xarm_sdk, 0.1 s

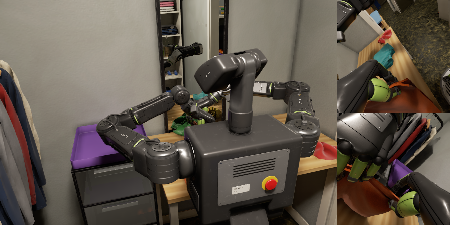R 476 -14 1046, 1 27 -96, 4 96 27, 2, tips 16 42 122, 22 59 125, 4 59 124, -13 55 122, -28 56 109. L 341 -17 1046, -1 2 -100, -7 100 2, 1, tips 17 -38 126, 22 -56 127, 7 -52 126, -13 -47 122, -28 -50 110. Base. Camera -564 313 1580, 90 -18 -40, -22 -97 -6
right.set_servo_cartesian([475.7, -13.9, 1046.4, 164.3, 0.0, 177.9])
right.set_gripper_position(22)
right.move_thumb(16.0, 41.6, 122.1)
right.move_index(21.5, 59.2, 124.8)
right.move_middle(3.7, 58.7, 124.4)
right.move_ring(-12.6, 54.7, 121.6)
right.move_little(-27.5, 56.2, 109.4)
left.set_servo_cartesian([341.2, -17.1, 1046.1, 178.7, -0.2, -175.9])
left.set_gripper_position(12)
left.move_thumb(16.7, -37.6, 125.7)
left.move_index(21.7, -55.6, 127.1)
left.move_middle(7.0, -52.3, 126.4)
left.move_ring(-12.6, -47.4, 121.7)
left.move_little(-28.3, -49.8, 109.6)
base.move(0.0, 0.0, 0.0)

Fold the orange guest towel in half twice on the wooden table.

right.set_servo_cartesian([477.2, -34.2, 1033.3, 163.9, 0.0, 177.9])
right.set_gripper_position(0)
right.move_thumb(17.1, 51.1, 118.1)
right.move_index(20.8, 51.0, 121.8)
right.move_middle(3.9, 55.7, 123.1)
right.move_ring(-12.6, 54.6, 121.6)
right.move_little(-27.5, 56.1, 109.4)
left.set_servo_cartesian([340.9, -38.0, 1033.4, 178.0, -0.1, -175.9])
left.set_gripper_position(0)
left.move_thumb(20.1, -77.1, 105.7)
left.move_index(19.3, -30.6, 115.8)
left.move_middle(5.3, -40.5, 120.2)
left.move_ring(-12.5, -47.6, 121.4)
left.move_little(-27.7, -49.2, 109.6)
base.move(0.1, 0.0, 0.0)
